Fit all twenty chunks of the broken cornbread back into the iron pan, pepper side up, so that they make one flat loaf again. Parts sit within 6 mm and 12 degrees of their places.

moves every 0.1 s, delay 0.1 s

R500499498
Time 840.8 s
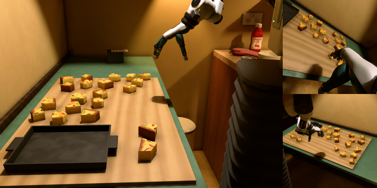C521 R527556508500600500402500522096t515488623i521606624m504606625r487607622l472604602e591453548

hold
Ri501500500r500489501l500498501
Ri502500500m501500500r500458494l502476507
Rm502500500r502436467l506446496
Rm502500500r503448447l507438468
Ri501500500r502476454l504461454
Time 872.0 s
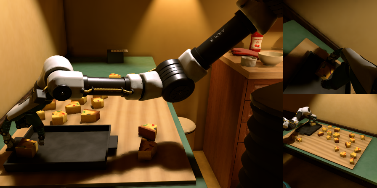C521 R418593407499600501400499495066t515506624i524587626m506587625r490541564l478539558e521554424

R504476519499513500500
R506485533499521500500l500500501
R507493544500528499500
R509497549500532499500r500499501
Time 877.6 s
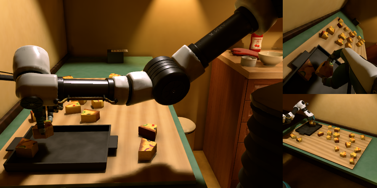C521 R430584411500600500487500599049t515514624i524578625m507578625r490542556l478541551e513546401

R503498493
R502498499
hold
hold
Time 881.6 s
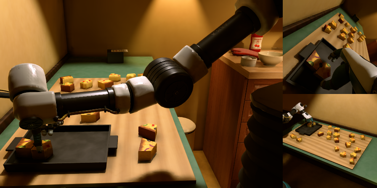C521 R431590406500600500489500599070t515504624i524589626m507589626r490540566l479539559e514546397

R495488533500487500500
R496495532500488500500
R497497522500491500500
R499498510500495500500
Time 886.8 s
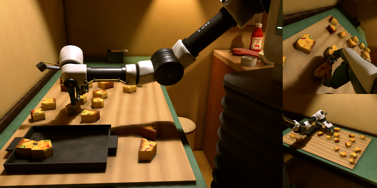C521 R433596482500600500487500599051t515513624i524579625m506578625r490540563l479539557e518552455

R501480499t500509499r500500497l501501498
R500471495501497500500l500500498
R499469490501493500500r500500497l500500498
R497478477500485500500l500500498
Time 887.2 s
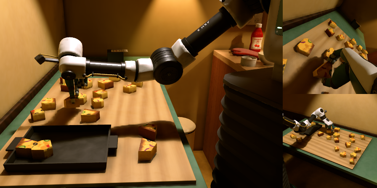C521 R433588481500600500484500599051t515513624i524579625m507578625r490540561l479540555e518552456

R494490465500477500500
R492497457500472500500r500501497l500501498
R490497455500470500500
R490498454500469500500
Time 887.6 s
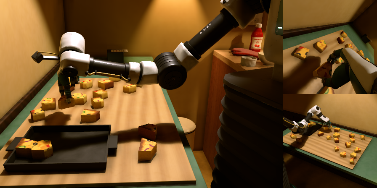C521 R430584466500600500451500587051t515513624i524579625m507578625r490541558l479540552e520555451

R490498454500469500500
R491499454500469500500r499501499l500501499
R491498454499469500500
R490498454499469501500
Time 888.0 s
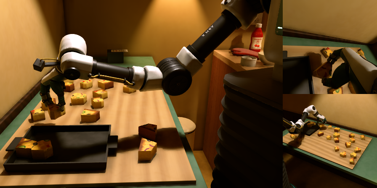C521 R425585446501600501417500556051t515513624i524579625m507578625r490541557l478541551e522557444

R490498455499469501500r500502499
R491499455500469500500
R491497458500471500500
R493498466499478500500
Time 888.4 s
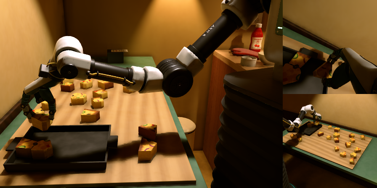C521 R420585424501600501400501509051t515513624i524579625m507578625r490543556l478542551e521555435

R496498478499486501500
R499498489500493501500
hold
hold
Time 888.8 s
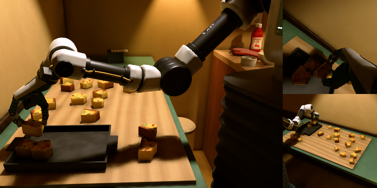C521 R418584418500600501400500495051t515513624i524579625m507578625r490543556l478542551e520553433

R502498500499500500500
hold
hold
R500500500501499500500
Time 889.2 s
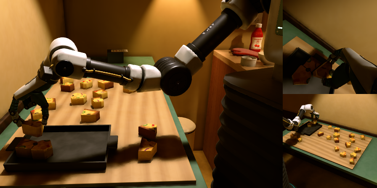C521 R419584419500600500400500495051t515513624i524579625m507578625r490543556l478542551e520554434

R499502501502498499500
R500502501502498499500
R500502501502499500500
R501504500
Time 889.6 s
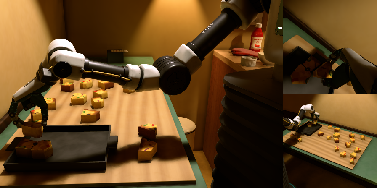C521 R418586419501600502400501493050t515513624i524579625m507578625r490543556l478542551e519553433

R502505499
R502506499
R501506499
R501506499
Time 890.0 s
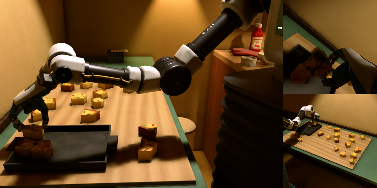C521 R418589419501600503400501493050t515513624i524579625m507578625r490543556l478542551e520553433

R501505499
R501504499
R500502499
R500501499
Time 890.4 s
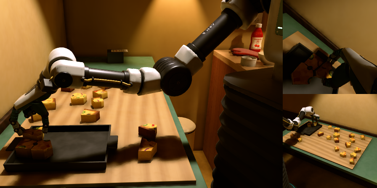C521 R418592419501600503400501493050t515513624i524579625m507578625r490543556l478542551e520553433

R501500499
hold
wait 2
Rt500505500i500498500m500497500
Rt500499500i500499500m500499500
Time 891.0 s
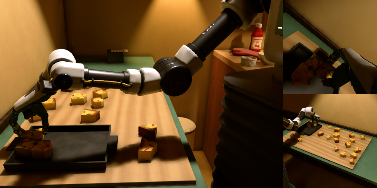C521 R418593419501600503400501493051t515513624i524578625m507578625r490543556l478542551e520553433

Rt500498500i500502500m500502500
Rt500496500i500504500m500504500
Rt500495500i500507500m500508500r500499502l500499501
Rt500497500m500506500r500496504l501497503
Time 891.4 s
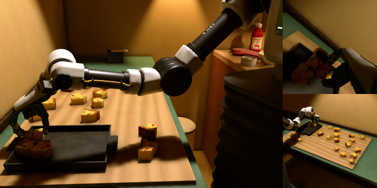C521 R418593419501600503400501493055t515510624i524580625m507580626r490543556l478542551e520553433

Rr500499505l501498505
Rr500499503
R501492501499499500500r500501505l500500502
R501481503498499500500l500500503
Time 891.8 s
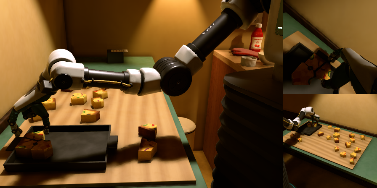C521 R418592419501600503400501493063t515507624i524586625m507586626r490541561l479539555e520553433

R502476514498497501500
R504480530498493501500t500501500r500500502l500500503
R505489546499490500500
R505495557499487500500r500499501
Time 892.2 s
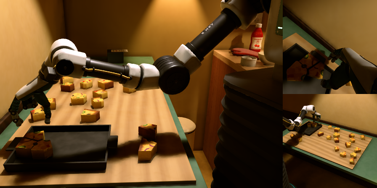C521 R418585425500600500401500487063t515507624i524586625m507586626r490541564l478539558e519554440

R505498560500486500500r500499501l501500501
R505498560500486500500
R504497550500488500500
R504497536500492500500
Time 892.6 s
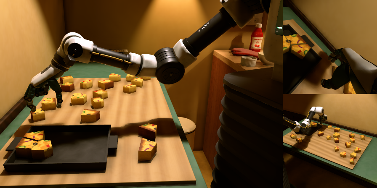C521 R419585450500600500405500468063t515508624i524586625m507586626r490540566l479539560e520552463

R503497520500495500500
R502498508
hold
hold
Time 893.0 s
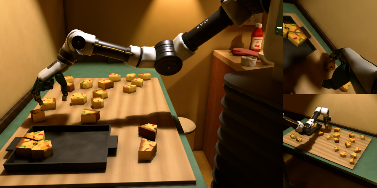C521 R420584461500600500408500460063t515508624i524586625m507586626r490540566l479539560e520549472

B500500499
B498496493
B495490482
B491483468
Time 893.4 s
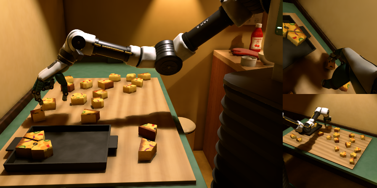C521 R421584464500600500408500462063t515508624i524586625m507586626r490540566l479539560e522549476

B487478456
B484473446
B482469439
B481466433
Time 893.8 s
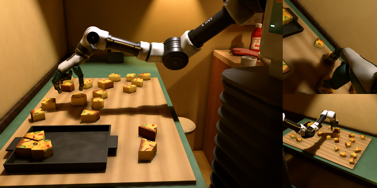C521 R432585501500600500403500475063t515508624i524586625m507586626r490540566l479539560e536549500

B480465431
B480465431
B480467435
B482471441
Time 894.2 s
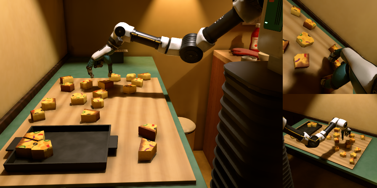C521 R458585549500600500400500495063t515508624i524586625m507586626r490540566l479539560e559549527

B486475450
R500498497500500500500 B489480461
B493486473
B497494487
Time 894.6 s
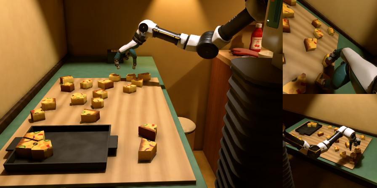C521 R480584577500600500400500508063t515508624i524586625m507586626r490540566l479539560e573549539

R499498498
hold
hold
hold
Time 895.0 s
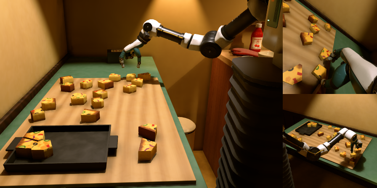C521 R483584580500600500401500510063t515508624i524586625m507586626r490540566l479539560e576549542

hold
hold
hold
hold
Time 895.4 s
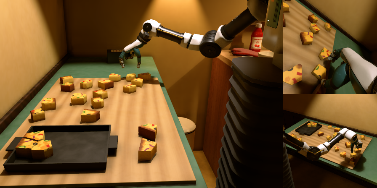C521 R483585581500600500401500510063t515508624i524586625m507586626r490540566l479539560e576548542

hold
hold
R501500499t500501500i499499500m500499500
R501503499t500506500i499497500m500497499r500500499l500500499
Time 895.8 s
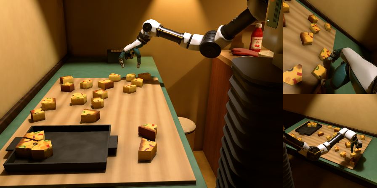C521 R483585581500600500401500510063t515508624i524586625m507586626r490540566l479539560e576549542

R501510498t500503500m500497500r500500501l500499500
R501517498t500504500i500497500r500500499l500500499
R501521498t500499500i501500500m499500500r500500501l500500501
R501520498i500499500m500499500
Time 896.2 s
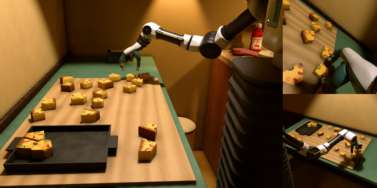C521 R483589581500600500401500510056t515512624i523583625m507583625r490540566l479539559e576550540

R501515499t500499500
R501508499
R501502499
hold
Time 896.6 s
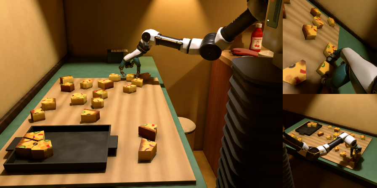C521 R483597581500600500401500510056t515511624i523582625m507582625r490540566l479539560e576551539

hold
hold
Rt500505500i500495500m500495500
hold
Ri500495500m500495500
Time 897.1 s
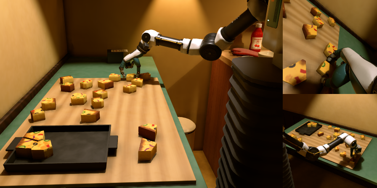C521 R483597581500600500401500510052t515513624i523580625m507580625r490540566l479539560e576551539

Rt500504500i500495500m500495500
Rt500504500i500495500m500495500
Ri500495500m500495500
Rt500504500i500495500m500495500
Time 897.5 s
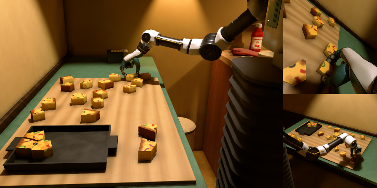C521 R483597581500600500401500510040t515518625i523573625m507573625r490540566l479539560e576551539

Rt499500500i501500500m500495500
Rt500502500i500499500m500499500
Rt500507499i500498500m500498499r500500498l500500498
Rt501511498i499496499m500497498r500500497l501500497
Rt501510498
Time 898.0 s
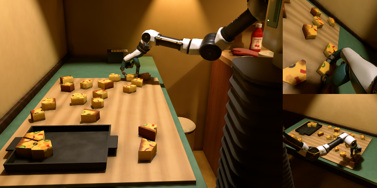C521 R483597581500600500401500510038t515519625i524572626m507572626r490540565l478539559e576551539

R501493499t501510499i500495499m499495499r500500497l501501497
R501484499t500509499r500500497
R504474498501499500500i500494499l501500498
R509467498501496500500r500500497l500500498
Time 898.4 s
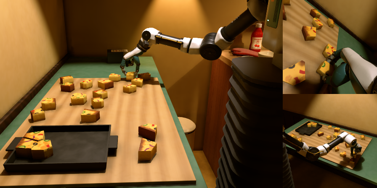C521 R483593581500600500401500510037t515520625i524572625m506571625r490540562l479540556e576551539

R522471499500489500500
R539484500500480500500i499495499r500500497l500500498
R544494499500476500500
R537497499499480500500r500501498l500501498
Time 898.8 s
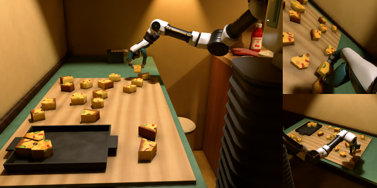C521 R496584581500600501401500486037t515519625i524571625m506571626r490540559l479540553e592546552

R523498498499488500500
R510499498499494499500
Rr499501499l500501499
hold
